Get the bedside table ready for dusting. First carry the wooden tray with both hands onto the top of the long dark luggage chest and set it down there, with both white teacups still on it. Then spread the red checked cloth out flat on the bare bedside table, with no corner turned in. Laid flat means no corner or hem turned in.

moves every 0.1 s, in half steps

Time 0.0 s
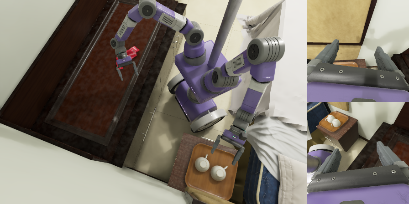C568 R443759397527554420407492464094e481677459 L565730266453538420414502551094e595646355

hold
R500506500 L500504500
R500518500e500518500 L500518500e500518500
R500534500e500536500 L500536500e500536500
R500548500e498546499 L500550500e500546496
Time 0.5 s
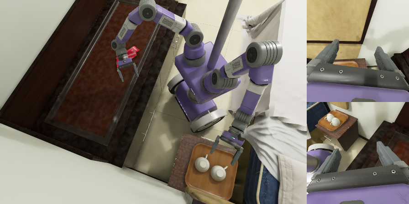C568 R443765397527554420407492464094e481681459 L565736266453538420414502551094e595650354

R500550500e496548499 L500550500e499544491
R500546500e498544499 L500546500e500542496
R500544500e499542502 L500542500e501542498
R500540500e500540500 L500540500e502540501
R500530500e504534500 L500530500e500538511
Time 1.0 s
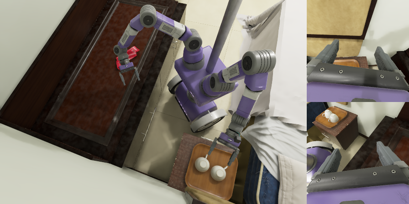C568 R443777397527554420407492464094e480694459 L565748266453538420414502552094e595662353

R500514500e506520500 L500514500e500524517
hold
hold
hold
hold
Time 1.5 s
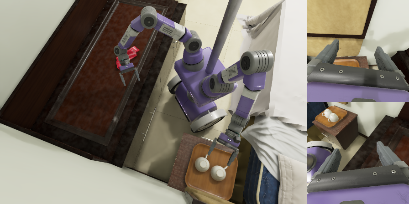C568 R443778397527554420407492464094e481696459 L565749266453538420414502552094e595665355

R506508491499500497460 L503512497500502496460
R514516480499502493460 L510526491497504490460
R527528465497502486460 L518546481495506485460
R538536453493502480460 L527564476496508479500
R547546441493504475460 L533582470495510474460
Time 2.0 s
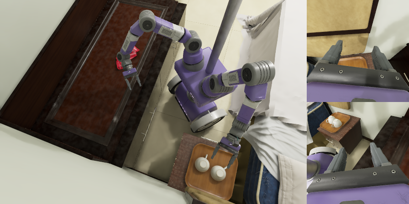C568 R450785388532547418406502465056e478700457 L570760261454542422418515556070e595668344

R555554433491504473467 L535590467492512471460
R557556428491504473500 L537596465492512467464
R556558430492506471500 L539596466492512467500
R555556432490506470500 L540596464494512467500
R555556432490504470500 L540596464493512469500
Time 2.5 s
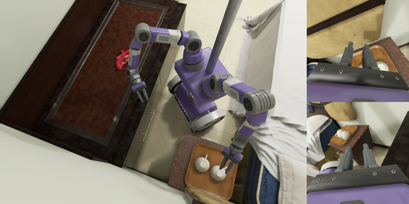C568 R465800369539530413409525468030e470716449 L581787252459550424435542563027e597684319

R553556431493504474500 L539594468491512468500
R556556430495506474500 L539592477492512467500e508572441
R555556432501510475500 L540588492493512469500e510568452
R553560433507512477500 L540584512494512472500e509564461
R553562433516514481500 L540580535496514473500
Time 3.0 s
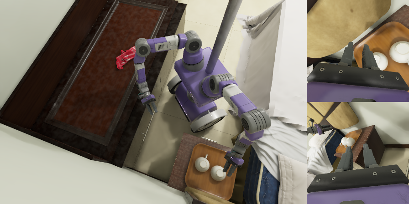C568 R480816350538522410415546476030e466736439 L591811250465556425458562566027e600703304

R551562432524518484500 L540576550496514473500
R552562435528518483500 L540574561496514473500
R554564435528518483500 L540572568496514473500
R552566435527520485500e517536442 L542572568496516473500
R551566436529520486500e523534438 L542572566498516473500
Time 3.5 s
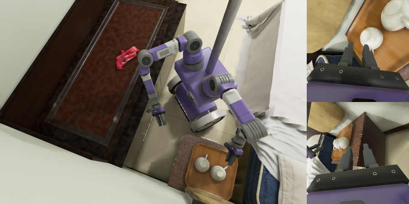C568 R495834332527540412421562504030e469747425 L603831267469562427485572568027e603721297

R551564436530518484500e529534432 L541572566497514475500
R551562436530518484500 L541572566495514474500
R553564437530518484500 L540574568496516473500
R550562438527518485500 L541570566498516473500
R546558445525518486500 L535564559498512478500
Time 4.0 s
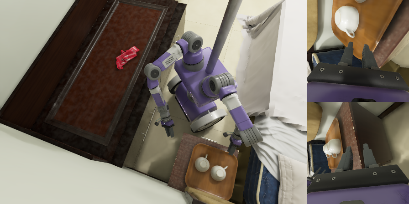C568 R509851315521559422435568534030e481755405 L613850285475566429513575565027e609744295

R540548454522514489500 L530554549497510481500
R529534466516510493500 L522538537497508486500
R517520479510508496500 L515524523499504491500
R506510490505504498500 L506512511500502496500
hold
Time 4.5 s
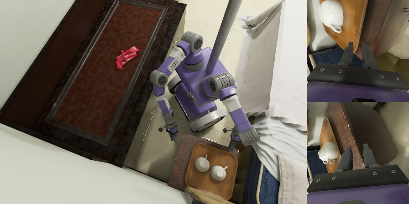C568 R515858308519566427441567545030e491759394 L618858292477567429523574563027e612756297

hold
hold
L499506493
L497510486
L493516480
L491520475
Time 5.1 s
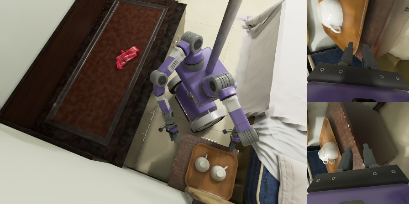C568 R515858308519566427441567545030e491759394 L617860290477567429523574563027e611757297

L490522472
L491520473
L492514477
L493508480
L495502485
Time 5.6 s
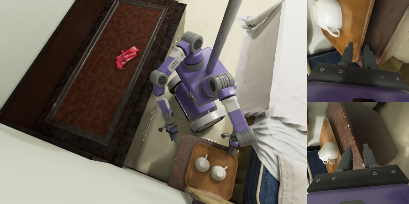C568 R515858308519566427441567545030e491759394 L615865283477567430523574563026e608759297

L494502487500500500474
L498504495
L497504497
L498508499
L499508502
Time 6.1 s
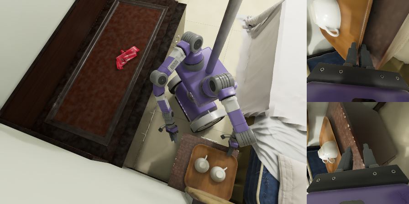C568 R515858308519566427441567545030e491759394 L614866282477567430523574563007e608759296

L502506505
L504506506
L504506506502498501500
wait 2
L500506511504500501500
L497506518504502501500
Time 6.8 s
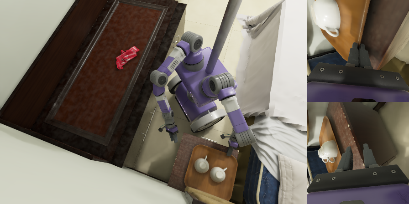C568 R515858308519566427441567545030e491759394 L614866282477566429524575562007e608760297

L488506530504508501500
L480506539504514501500
L470506548503520499500
L465506555503524499500
L462506558503526499500
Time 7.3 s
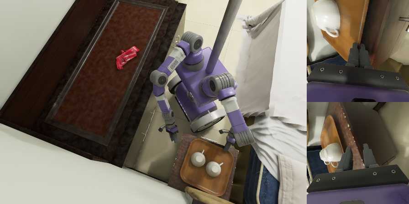C568 R515858308519566427441567545030e491759394 L609866292469567432531575559007e607763297

L463506556503526499500
L466506547503522499500
L472506538503518499500
L477506530503514499500
L484506524503512499500
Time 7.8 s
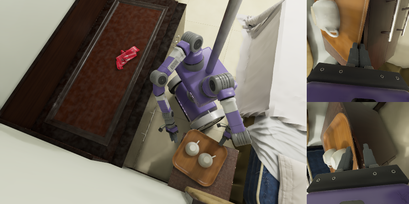C568 R515858308519566427441567545030e491759394 L602866302459567438539574554007e605767298

hold
L494506509
hold
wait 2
Re513488484
Re528474468
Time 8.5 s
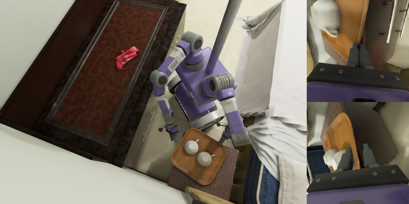C568 R515858308519566427441567545030e492758393 L601866303458567438540574554007e605767298

Re533470466
R500500500e534474468
Re539478466
R501502498502500501497e541484467
R499504491e527496481
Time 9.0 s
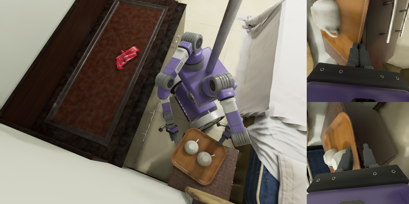C568 R515858308519566427441567545030e501752384 L601866303458567438540574554007e605767298

R500506483500498500507e511512494
R506512474
R507516466500498500500
R505516465500496500500
R501516464500496500500e518540498
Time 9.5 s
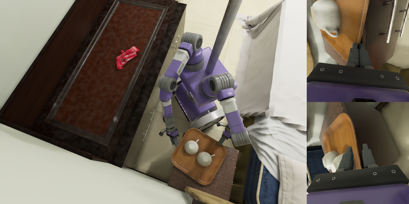C568 R516861301521566428440567544027e504759383 L601866303458567438540574554007e605767298

R503516465e528536494
R506514468500498500500
R508510475500498500500
R510506480
R510502485
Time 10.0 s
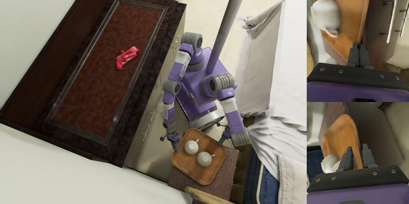C568 R518864293522566429439567543027e511767381 L601866303458567438540574554007e605767298

R507502492500500500474
hold
R499504502
R495506502
R494508504
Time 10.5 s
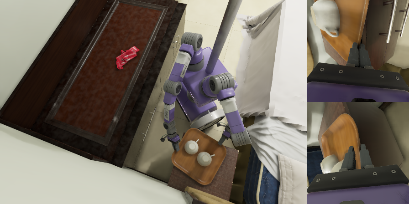C568 R518865293522567429439566543010e512768381 L601866303458567438540574554007e605767298

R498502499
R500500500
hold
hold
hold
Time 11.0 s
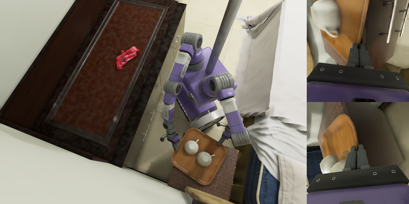C568 R518866293522566428439567543007e512769382 L601866303458567438540574554007e605767298

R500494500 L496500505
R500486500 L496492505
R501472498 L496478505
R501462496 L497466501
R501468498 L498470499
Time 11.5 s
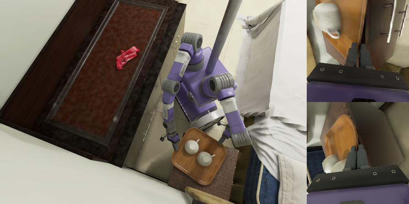C568 R518860293522566429440567543007e510764381 L600861304458568440541573554012e604764297

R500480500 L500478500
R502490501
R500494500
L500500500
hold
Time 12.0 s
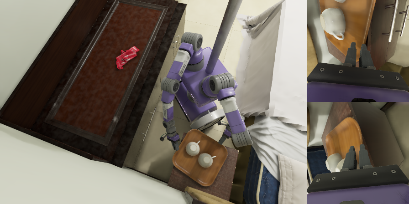C568 R518858293522566428439567543013e508761381 L600859304458568440542574553014e604762296

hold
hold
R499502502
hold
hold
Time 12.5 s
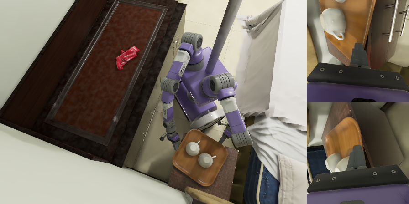C568 R517858293522566428439567543000e508761381 L600859304458568440541574553000e604762296

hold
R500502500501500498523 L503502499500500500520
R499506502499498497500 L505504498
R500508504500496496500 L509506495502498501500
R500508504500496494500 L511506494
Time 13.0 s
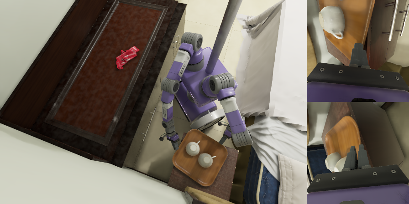C568 R517860293525566429440569542016e508762382 L602860303458568440541574554003e605762296

R501508503501496492500 L511506494502498501500
R500510504501496492500 L511508494502498501500
R501510503500496494500 L509508493502498501500
R504512500500496496500 L506508491
R510514497 L499510491500498500500
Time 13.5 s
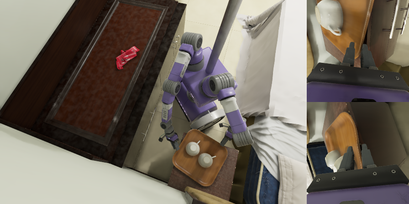C568 R518862294532564430443572540023e511767382 L604862301458568440540573556020e606762297

R511516494 L493512491
R512516492 L491514490
R513516490 L492514488
R509512493 L493510491
R508508497500500500493e500516506 L496506494500500500495
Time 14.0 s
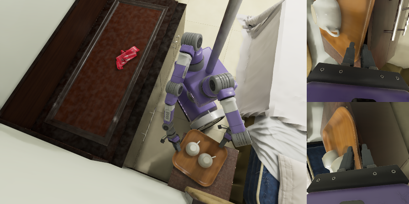C568 R521866292532564430443572540023e515773382 L602865298458568440539573556020e604764297

L499504497
R503502499500500500487 L500506500499500502490
L502506501
R508496497499500497487 L500504500500500500487
L503502503
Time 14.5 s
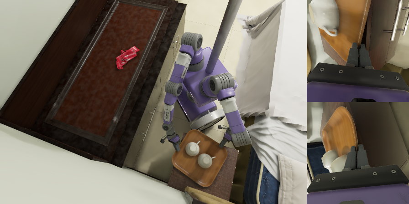C568 R521866292532564430443572540007e514774383 L602866298458568440540573555008e605765297

L501502503
hold
R504500500
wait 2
R504498500 L501498503
R505492498 L501492503
R503484497 L502484501
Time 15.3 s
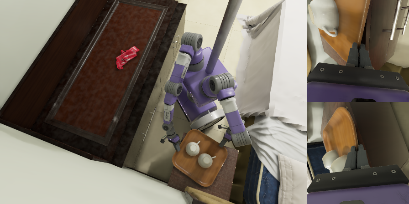C568 R521866292532564430444572540007e514773383 L603865299459569440540572556007e605764297

R501476498 L498476499
R500474500 L497472497
R500474500 L497472497
R501480498 L497476497
R501486498 L497484497
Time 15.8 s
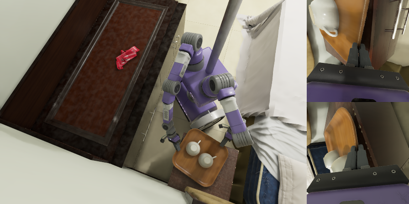C568 R521860292532564430444572541007e511766382 L603860299459569441540572557007e604759295

L499490497
hold
hold
hold
R495496502 L492494499497500503500
R487494506 L486492499
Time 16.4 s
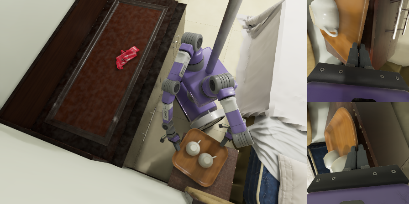C568 R520859292532564430444572541007e510765382 L602859299458569441540572556007e604758295

R479492509497500503500 L477490499497502503500
R471490512497502503500 L468486500
R458484518497502503500 L456480502497504501500
R451478521499504502500 L446476500497506501500
R439472528499506502500 L437470501499508504500
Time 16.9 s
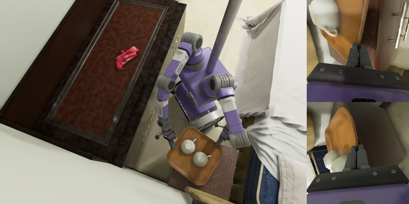C568 R510855297528565429446572544007e502760385 L592855300456569443543572555007e598755293

R434468532497508503500 L429466500499512504500
R428464536497510503500 L423460499497512503500
R427460538497510503500 L421454499497514503500
R425456541499512502500e451452543 L417450497499516504500
R423454542499514502500e454452544 L413450496499516504500
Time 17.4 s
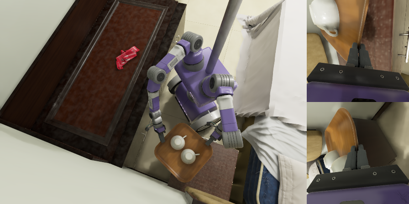C568 R490845307519565426453572551007e488749395 L571844300449570449550572549007e585743291

R423452542497514503500e458452546 L412450493499516504500
R425452543497514503500 L412448495499518504500
R425452541499514504500 L410448494499518504500
R424452541499514504500 L409450496499518504500
R425452541499514504500 L407450495498518506500
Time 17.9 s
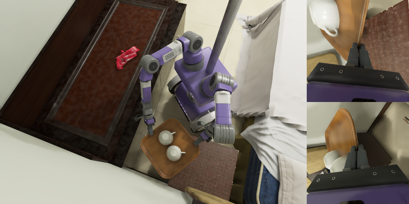C568 R469832319506565424462572558007e478736407 L548832298442570458557572540007e570725294

R425454541499514504500 L408452498499518504500
R427460544499514504500 L407456502499518504500
R427466548499514504500 L405462505499518504500
R427474553499514504500 L404470509499518504500
R428480557499514504500e490480537 L402478515499518504500e466476525
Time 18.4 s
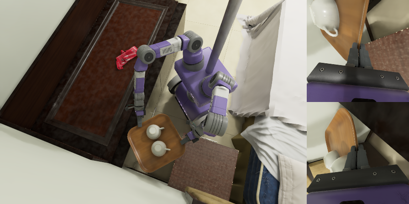C568 R449823333494565424471572563007e473727419 L523823300436570468563572530007e558709302

R428486562499514504500e490484537 L402484519500518504500
R429492564499514504500e490490537 L400490523500518504500
R430496567499514504500e486498540 L399492526499518504500
R430498567499514504500e488500540 L401494527498518506500
R431496565499514504500 L401494527500518506500
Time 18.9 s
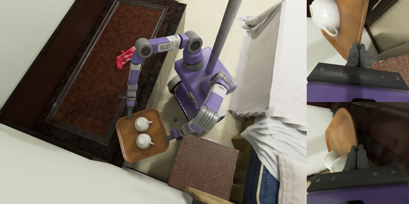C568 R429822351482565426483572567007e470725429 L498822306431569479567572519007e547707309

R434498564499514504500 L401496527500518504500
R434496564500514504500 L400494529500516504500
R434498562500512504500 L400496529500516504500
R435498560499512504500 L400494529500516504500
R436498558499514504500 L400494529500516504500e468520515
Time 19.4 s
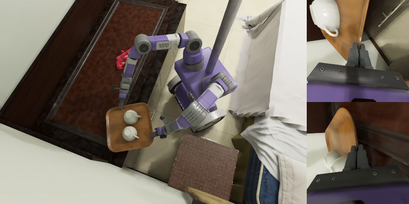C568 R411822369470565430494572569007e468726437 L471822314429569490569572509007e535709316

R437496557500514504500 L400494529500516504500e469524513
R437496555500512504500 L401494527500516504500e469528513
R439498555499512504500 L402494530500516504500e472530510
R443500557500512504500 L405496533500516504500e465532518
R446498560500512504500 L409496539500514504500e463532524
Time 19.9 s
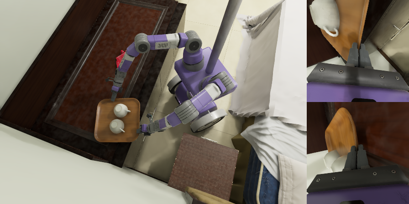C568 R395822386460565436504572570007e467729442 L445822322428569502569572498007e526715321

R448498565500512504500 L413496545500514504500e465536523
R454500572500512504500 L419496552500514504500
R459500576500510504500 L423496558500514504500
R462500584500510504500 L428498566502514505500
R465502587500510504500 L432500572503512503500
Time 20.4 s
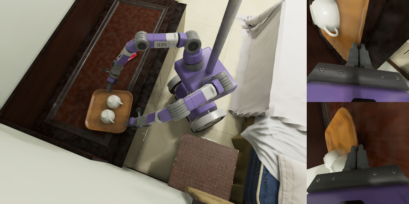C568 R383823408451565441513572568007e466733449 L425823337429569511568572489007e517725327

R468502591500510504500 L435500575501512503500
R470502591500510504500 L437500578501512503500
R470504585500508504500 L440502575502512505500
R473506580500508504500 L444504570502512505500
R476508570500508504500 L450506562503510503500
